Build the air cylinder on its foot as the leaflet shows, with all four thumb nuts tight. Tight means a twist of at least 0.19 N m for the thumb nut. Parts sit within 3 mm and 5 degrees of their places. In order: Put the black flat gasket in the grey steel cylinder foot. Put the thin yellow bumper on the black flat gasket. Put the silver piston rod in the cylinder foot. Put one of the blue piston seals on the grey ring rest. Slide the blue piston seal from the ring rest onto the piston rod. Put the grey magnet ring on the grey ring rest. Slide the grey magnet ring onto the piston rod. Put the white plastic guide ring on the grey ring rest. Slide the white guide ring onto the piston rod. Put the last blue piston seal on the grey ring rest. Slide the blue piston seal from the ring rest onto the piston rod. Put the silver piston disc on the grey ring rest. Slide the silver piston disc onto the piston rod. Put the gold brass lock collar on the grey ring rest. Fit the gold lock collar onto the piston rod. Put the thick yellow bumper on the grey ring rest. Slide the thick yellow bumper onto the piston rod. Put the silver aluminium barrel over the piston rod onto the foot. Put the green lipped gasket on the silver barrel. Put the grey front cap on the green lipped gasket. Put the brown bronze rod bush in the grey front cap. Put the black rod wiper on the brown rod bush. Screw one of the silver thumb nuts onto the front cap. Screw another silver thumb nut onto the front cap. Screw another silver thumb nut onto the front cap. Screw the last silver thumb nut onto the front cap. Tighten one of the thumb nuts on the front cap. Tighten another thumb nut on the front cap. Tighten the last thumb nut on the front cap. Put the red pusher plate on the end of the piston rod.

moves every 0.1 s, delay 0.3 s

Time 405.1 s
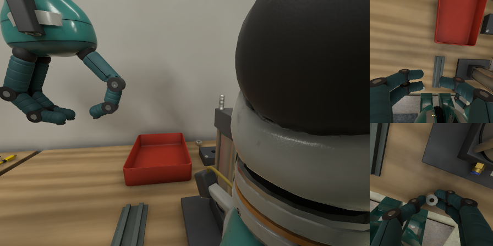C517 R510555264500600500584500554016t500482646i512516647m488516647e565453290 L458514297507600504598492517027t500522629i512479631m488479630e390456256 E491517

Rt500506498
R500499500500500500500
hold
R500500500
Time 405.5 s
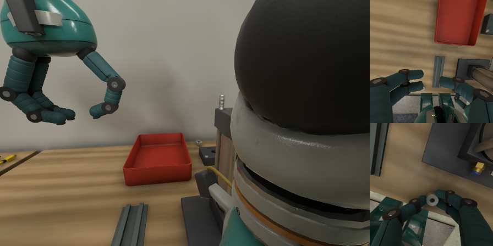C517 R510555264500600499585500553015t500483645i512515647m488516646e565453290 L458514297507600504598492517027t500522629i512479631m488479630e390456256 E491517

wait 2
R500495500
R500491499
R500488499
R500487499
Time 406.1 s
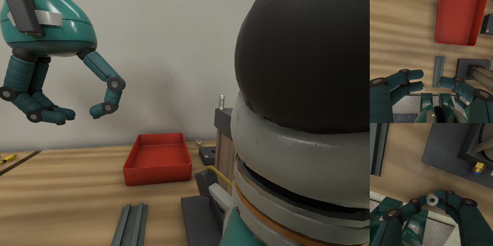C517 R510555264500600500584500554015t500483645i512515647m488516646e565453290 L458514297507600504598492517027t500522629i512479631m488479630e390456256 E491517

R500484500500501500500
R499482500500502500500e502484495
R499481501500502500500e502482494
R499480501500502500500
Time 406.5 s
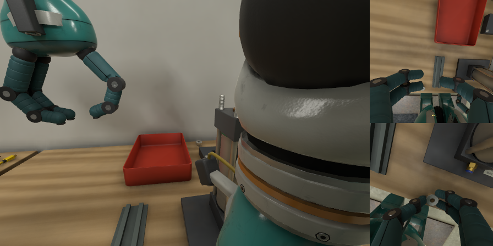C517 R510550263500600500585500553015t500483645i512515647m488516646e567448289 L458514297507600504598492517027t500522629i512479631m488479630e390456256 E491517

R500477501500502500500
R501474501500503500500
R501472502500504499500
R500470502499504499500
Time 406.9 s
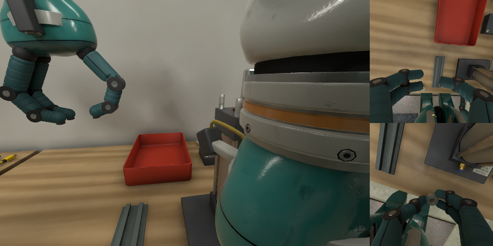C517 R510541264500600500586500551015t500483645i512515647m488516646e569441286 L458514297507600504598492517027t500522629i512479631m488479630e390456256 E491517

R501468503499504500500
R503466504500504500500e516480485
R504464504500504500500e516481484
R502462505500505500500e515482484
